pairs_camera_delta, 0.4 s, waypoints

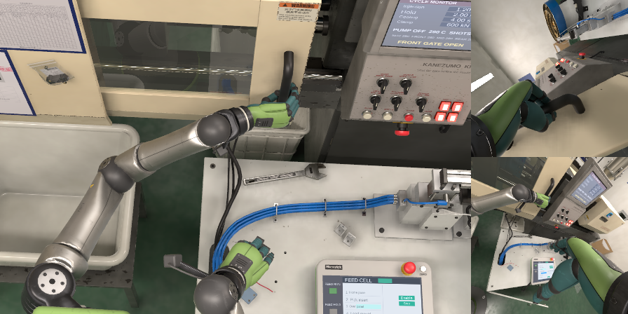R 2 223 1500, -3 40 92, 52 -77 36, 96, tips 15 -12 123, 21 106 124, 4 106 125, -13 107 122, -28 104 102. L 123 -151 1809, 40 -73 56, -91 -40 13, 0, tips 16 -37 122, 19 -47 122, 4 -45 120, -12 -51 122, -27 -56 109. Camera 2916, 4 -40 -92

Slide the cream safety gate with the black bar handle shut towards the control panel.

R: position x=+3 y=+2 z=+0 rotation rx=+0.1 ry=-0.1 rz=+0.1 | L: position x=+95 y=+12 z=-3 rotation rx=+0.4 ry=-0.5 rz=-2.1 thumb thumb_x=+5 thumb_y=-32 thumb_z=-16 index index_x=+1 index_y=+10 index_z=-5 middle middle_x=+0 middle_y=+0 middle_z=+0 ring ring_x=+0 ring_y=-1 ring_z=+0 little little_x=+0 little_y=+0 little_z=+0
